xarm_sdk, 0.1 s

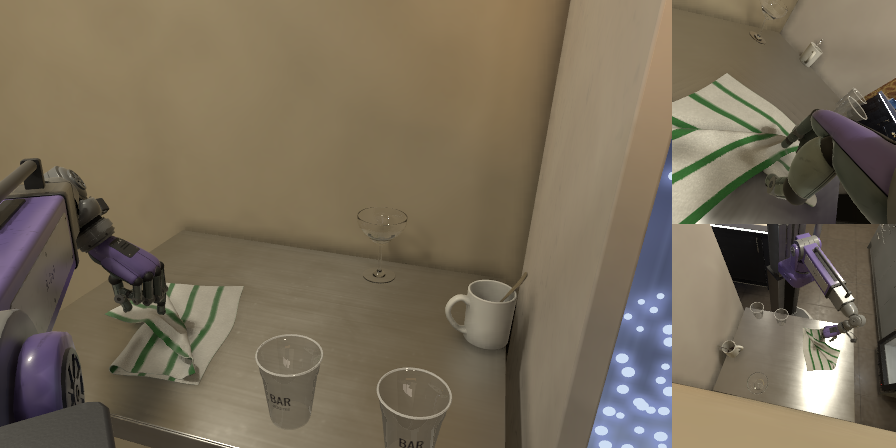R 562 -181 56, 2 2 -100, -54 -84 -3, 23, tips 15 18 122, 15 77 123, 7 36 87, -9 31 78, -18 32 70. Camera -254 -112 526, 81 -44 -38, -47 -88 2
arm.set_servo_cartesian([561.5, -181.2, 56.3, -178.3, -0.4, -32.9])
arm.set_gripper_position(214)
arm.move_thumb(15.2, 18.2, 121.8)
arm.move_index(15.3, 76.7, 123.0)
arm.move_middle(6.7, 36.4, 86.8)
arm.move_ring(-8.9, 31.4, 78.3)
arm.move_little(-18.0, 32.1, 69.8)

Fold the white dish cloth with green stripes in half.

arm.set_servo_cartesian([596.4, -170.8, 56.4, -178.5, -0.5, -22.9])
arm.set_gripper_position(216)
arm.move_thumb(15.3, 17.6, 121.8)
arm.move_index(15.2, 76.9, 123.0)
arm.move_middle(6.7, 36.4, 86.9)
arm.move_ring(-8.9, 31.2, 77.5)
arm.move_little(-17.8, 32.4, 70.6)
